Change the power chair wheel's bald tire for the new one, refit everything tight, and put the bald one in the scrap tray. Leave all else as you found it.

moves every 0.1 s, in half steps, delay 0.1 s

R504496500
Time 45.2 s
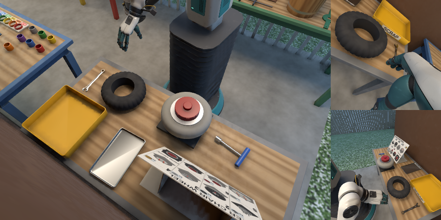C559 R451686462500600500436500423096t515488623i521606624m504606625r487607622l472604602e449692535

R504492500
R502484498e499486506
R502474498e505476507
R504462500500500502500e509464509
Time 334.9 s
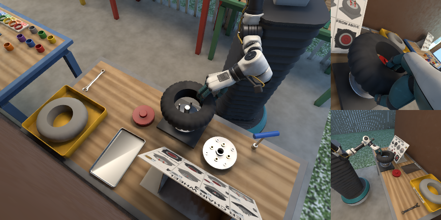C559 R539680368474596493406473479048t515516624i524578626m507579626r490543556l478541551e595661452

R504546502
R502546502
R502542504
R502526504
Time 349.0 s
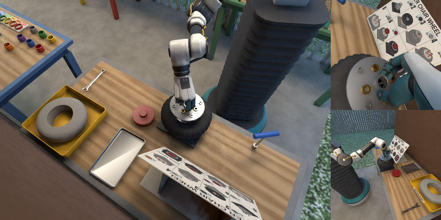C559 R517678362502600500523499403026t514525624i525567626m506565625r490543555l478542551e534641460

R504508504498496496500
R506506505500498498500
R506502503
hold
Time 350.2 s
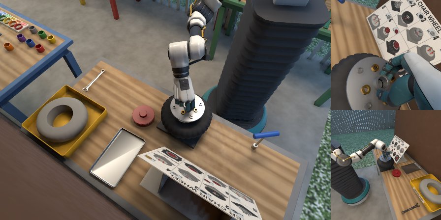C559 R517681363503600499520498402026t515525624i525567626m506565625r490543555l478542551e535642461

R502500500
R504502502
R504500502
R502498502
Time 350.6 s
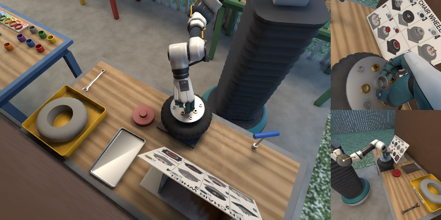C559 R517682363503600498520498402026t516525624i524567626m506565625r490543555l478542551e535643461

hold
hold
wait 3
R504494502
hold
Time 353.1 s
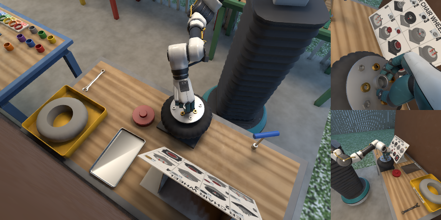C559 R517682363501600498524498403026t516525624i525568626m506565625r490543555l478542551e535643461

hold
R506496503502498500500
R506498503t502528490i498482495m500486494
hold
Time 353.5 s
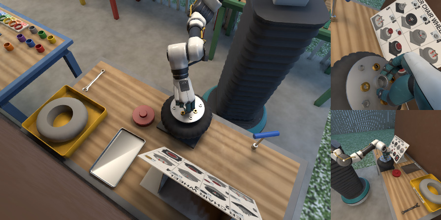C559 R517682363501600498526498403024t516527624i524568626m506565625r490543555l478542551e535643461

R506498505500498500500
R506498505500494500500
R506498505500490502500
R506500505t503528490i496481494m499485494
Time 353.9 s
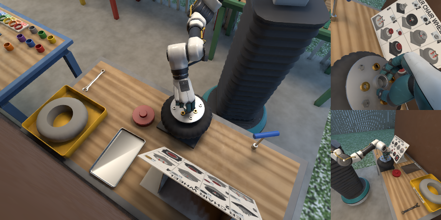C559 R517682363500600498528498404023t515528624i525567626m507565625r490543555l478542551e535642461

R506502505502496500500
hold
hold
hold
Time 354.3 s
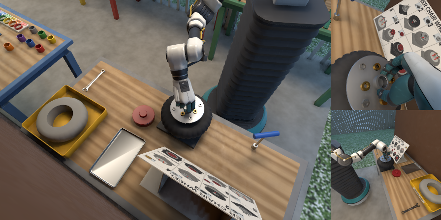C559 R517682363500600498531498405024t515527624i524568626m506564626r490543555l478542551e535642460

R506496505500496500500
hold
R505496507502494500500
R505498507502494500500
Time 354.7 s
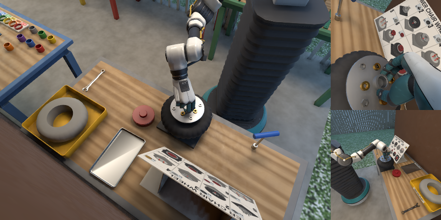C559 R517682363499600498534498406025t516526625i524569627m505564626r490543555l478542551e535642460

R505500507502494500500
hold
R506502505
R506502505500500500500
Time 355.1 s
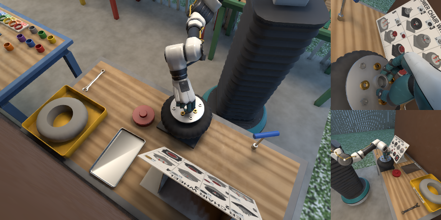C559 R516682363499600498535498406025t516526625i524569627m505564626r490543555l478542551e535642460

R507502507500502500500
R507502507t501530489m500487494
hold
hold
hold
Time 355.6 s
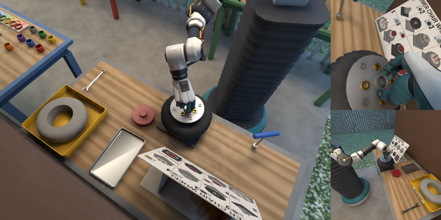C559 R516683363499600497534498406025t515526624i524569627m505564626r490543555l478542551e535642460

R507498507
R507498509
R507500509
R507502509
R507502511
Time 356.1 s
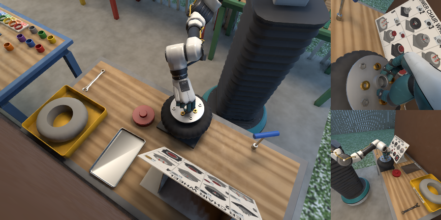C559 R517682363499600497534498406025t515526624i524569627m505564626r490543555l478542551e534642461

R507504509502500498500
hold
R507502507502500500500i498480494m501485494
hold
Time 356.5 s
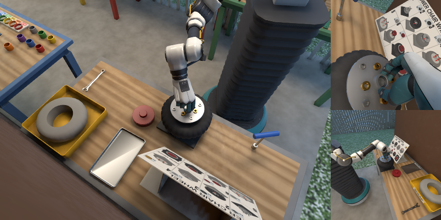C559 R517683363499600497533498406020t513530624i524567626m505564625r490543555l479542551e534642461

hold
hold
R508498505504502502500
R506496503504506504500
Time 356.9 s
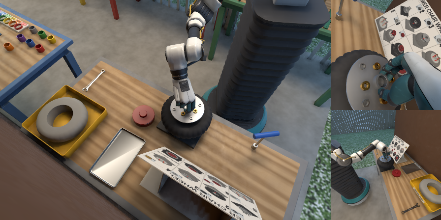C559 R516683363498600498532498405022t513529624i526568627m505564626r490543555l478542551e535642461

hold
R506498503
Rt505528490m500486494
hold
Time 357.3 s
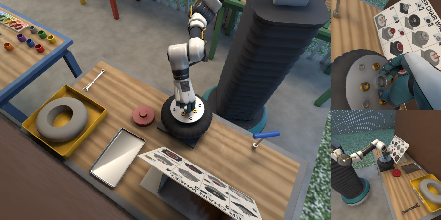C559 R517683363497600498530499405024t513527624i526568627m506563626r490543555l478542551e536643461

R508500505
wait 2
R506498505502502500500t506530489i495478493m500487494
hold
R504498502502504500500
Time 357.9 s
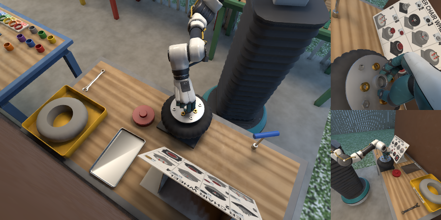C559 R517683363497600498529500404024t513526624i526568627m506563626r490543555l478542551e536643461

hold
R502498502500504500500
R502496502500504500500
hold
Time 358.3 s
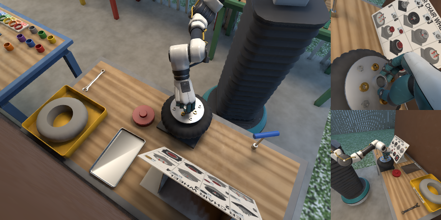C559 R517683363497600499526500403021t514528624i525567627m506562625r490543555l479542551e537644461

R504496502t507529489i496478492
hold
hold
R500496502500500498500
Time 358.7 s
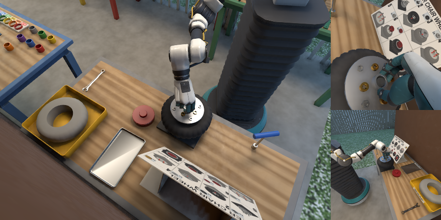C559 R516683363497600499526500403023t514527624i526569627m506562625r490543555l478542551e537644461

R498496502499500494500
R500498502498498496500
Rt503529489i496479493m500487494
R504494502500500500500
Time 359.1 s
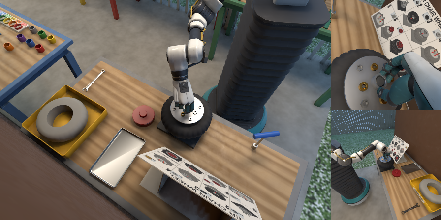C559 R516684363499600498527499404021t515529624i526568627m506561625r490543555l478542551e536643460

R504494504500502500500
R504494504500500500500
R502496504500498500500
R502496502500500500500
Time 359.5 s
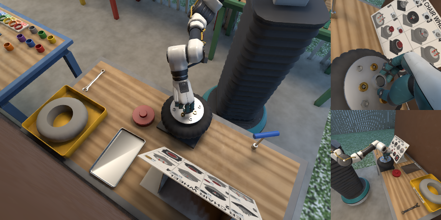C559 R516684363499600498527499404022t514528624i526569627m506561625r490543555l478542551e536643461

R504498502500502500500
hold
R504498502
R506498505
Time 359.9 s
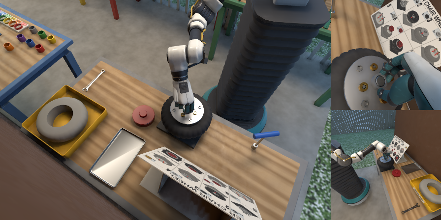C559 R516685363499600498526499403022t514528624i526569627m506561625r490543555l478542551e536643461

R506496505500498500500
Rt505530489i495476493
hold
hold
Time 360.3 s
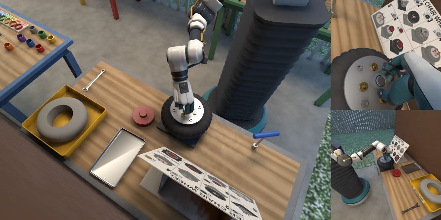C559 R516685363499600498526498404022t514528624i526570627m506562625r490543555l478542551e536643461

R506498503
R506500503
R506504503
R506506505
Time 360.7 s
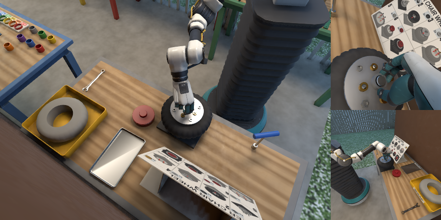C559 R516686363499600498526499404022t514528624i526569627m506561625r490543555l478542551e537644461

R506504505
R506502505
R505504507t512526490i495476492
R505506507
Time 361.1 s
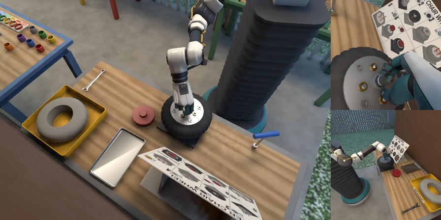C559 R516687362499600498527498404016t509533623i525568627m506559624r490543555l478542551e537644461

hold
Rt514525490m499490495
Rt507524491i498477493m499490496
R511500507502500498500i498477492m500498500
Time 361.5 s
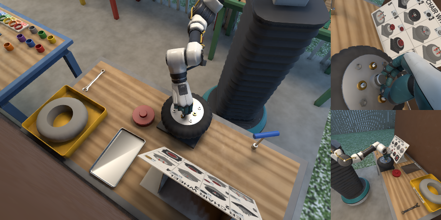C559 R515688362499600498526498404007t511536622i523568627m505549620r490543555l479542551e537644461

R511502507t505517494i499482495m500501501
R513500508t502506498i499493498
R513498508t501499500i499500500m500502500
R511498505t502497500i499502499m500504500
R512496503t502495500i499503499m500506500
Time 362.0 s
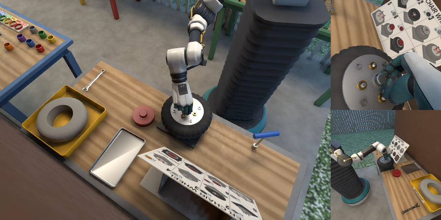C559 R515687363499600498526498403011t509534623i523571627m505550620r490543555l478542551e537644461

Rt504485501i500507498m501521503r500498504l500498504
Rt504485501i501505498m501526504r500499505
Rm502528506r500498507l500498505
Rt502495501i501499500m501514503r500499506l500499505
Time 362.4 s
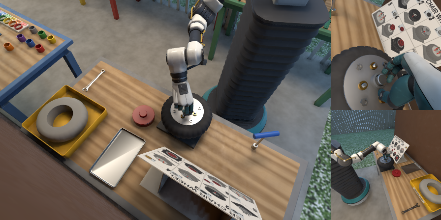C559 R517687363500600499526499404042t514519624i523577625m506576624r490542560l478540555e537644460

Rt501500501m500500502r500499505l500499505
Ri500498500m500494500r500500502l500500502
R498498502r500500502l501500502
R498498500i500499500r500499501
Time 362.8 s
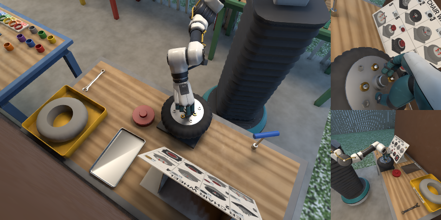C559 R516687363500600499526499404041t515519625i523575625m506576625r490541565l478539559e537644460

hold
Rm499499500
hold
hold
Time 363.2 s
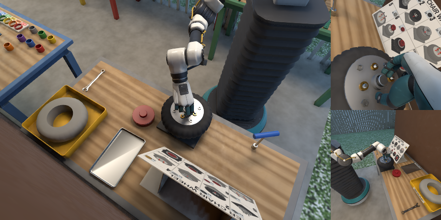C559 R516687363500600499527499404040t515519625i523575625m507574625r490540566l479539560e537644460

R500480502
R500464500
R508458485500508500500
R518462466502518500500
